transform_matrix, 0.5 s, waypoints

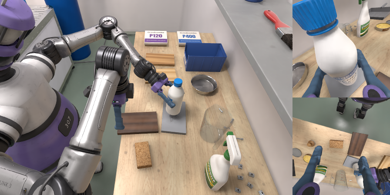R 439 -77 294, 0 0 -100, 0 100 0, 100. L 656 119 146, 76 -49 -42, -54 -84 0, 73. Camera 532 -440 779, -2 66 -75, 100 3 0
right matrix: -1.000 0.000 -0.001 0.439 0.000 1.000 0.000 -0.077 0.001 0.000 -1.000 0.294; gripper: 0.100
left matrix: 0.354 -0.543 0.761 0.656 -0.233 -0.840 -0.491 0.119 0.906 -0.003 -0.424 0.146; gripper: 0.073

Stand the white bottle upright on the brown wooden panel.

right matrix: -1.000 0.000 -0.001 0.438 0.000 1.000 0.000 -0.077 0.001 0.000 -1.000 0.294
left matrix: 0.289 -0.723 0.628 0.535 -0.308 -0.691 -0.654 0.078 0.907 -0.004 -0.422 0.141; gripper: 0.055
